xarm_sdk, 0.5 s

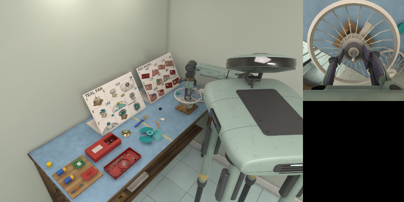R 718 123 112, 0 0 -100, 99 -12 0, 52. Base. Camera -621 458 1043, 81 -4 -58, -5 -100 0
arm.set_servo_cartesian([718.0, 122.6, 112.1, -180.0, 0.2, 83.3])
arm.set_gripper_position(370)
base.move(0.0, 0.0, 0.0)

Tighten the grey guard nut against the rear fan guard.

arm.set_servo_cartesian([718.0, 123.9, 111.9, -179.9, 0.0, 21.4])
arm.set_gripper_position(316)
base.move(0.0, 0.1, 0.0)
